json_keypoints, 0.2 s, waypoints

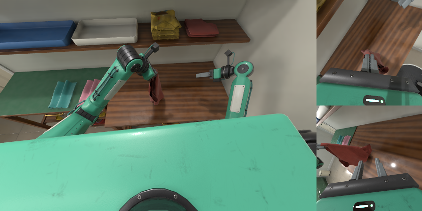R 536 -306 1037, 45 68 -58, 49 -73 -47, 35. L 532 -33 1098, 43 -44 -79, -89 -35 -29, 2. Base. Camera 117 -8 1526, 44 -5 -89, -11 -99 0
{"right": {"points": [481.4, -387.0, 1106.7, 522.5, -285.7, 1050.1, 549.4, -325.8, 1024.3]}, "left": {"points": [479.7, 19.7, 1192.7, 521.8, -36.9, 1095.0, 541.3, -29.1, 1101.4]}, "base": [0.0, 0.0, 0.000]}

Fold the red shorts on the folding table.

{"right": {"points": [481.8, -381.9, 1103.3, 520.7, -279.1, 1048.0, 546.5, -318.4, 1020.1]}, "left": {"points": [485.0, 25.1, 1198.8, 522.3, -30.5, 1098.7, 540.7, -26.3, 1105.2]}, "base": [-0.1, 0.1, 0.000]}
